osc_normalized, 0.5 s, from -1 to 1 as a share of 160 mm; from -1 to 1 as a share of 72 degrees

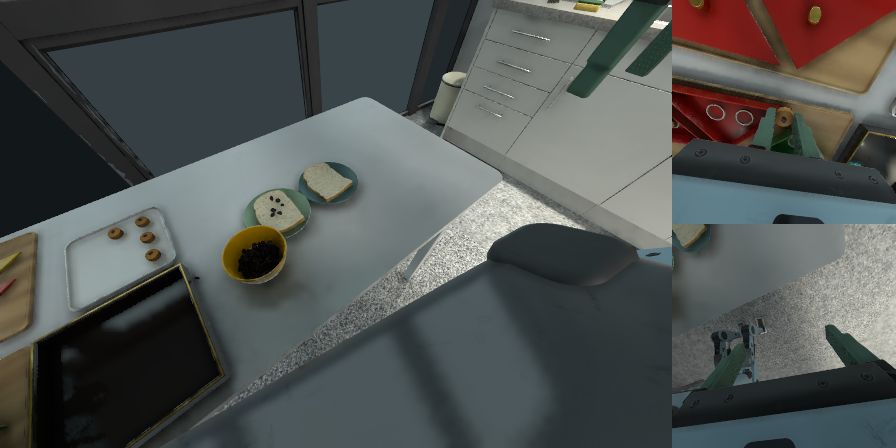R 323 -447 332, 0 0 -100, 0 -100 0, 110. L 469 545 76, 1 0 -100, 17 -98 0, 24. Base. Camera 212 -33 438, 52 -26 -81, -45 -89 0

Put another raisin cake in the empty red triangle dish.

[0.000, 0.000, 0.000, 0.000, 0.000, 0.000, -1.00, -0.339, 0.560, -0.034, 0.000, 0.000, 0.000, 0.60, 0.000, 0.000, 0.000]
